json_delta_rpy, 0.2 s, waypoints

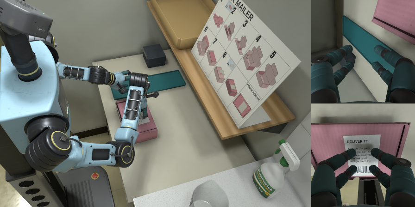R 413 59 911, 1 0 -100, 0 -100 0, 26, tips 19 -20 131, 19 22 132, -19 20 131, -19 -20 131. L 419 235 936, 72 23 -65, -62 -20 -76, 38, tips 18 27 131, 19 -27 131, -19 -27 131, -19 26 131. Base. Camera 201 -649 1906, 24 58 -78, 95 -32 6

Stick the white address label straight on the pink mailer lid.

{"right": {"position": {"x": -31.7, "y": -0.4, "z": -5.8}, "rotation": {"roll": -0.2, "pitch": 0.5, "yaw": -0.1}, "grip": 0.22, "thumb": {"thumb_x": -0.5, "thumb_y": -0.6, "thumb_z": 0.2}, "index": {"index_x": 0.0, "index_y": -1.2, "index_z": -0.3}, "middle": {"middle_x": 0.0, "middle_y": 0.1, "middle_z": -0.1}, "ring": {"ring_x": 0.0, "ring_y": 0.3, "ring_z": 0.5}}, "left": {"position": {"x": 35.4, "y": 55.3, "z": 9.7}, "rotation": {"roll": -0.2, "pitch": 0.8, "yaw": -7.9}, "grip": 0.36, "thumb": {"thumb_x": 0.0, "thumb_y": 0.9, "thumb_z": 0.0}, "index": {"index_x": 0.0, "index_y": -1.4, "index_z": -0.1}, "middle": {"middle_x": 0.0, "middle_y": -1.4, "middle_z": -0.1}, "ring": {"ring_x": 0.0, "ring_y": 1.4, "ring_z": -0.1}}, "base": {"forward": -0.1, "left": 0.0, "turn_left": 0.0}}
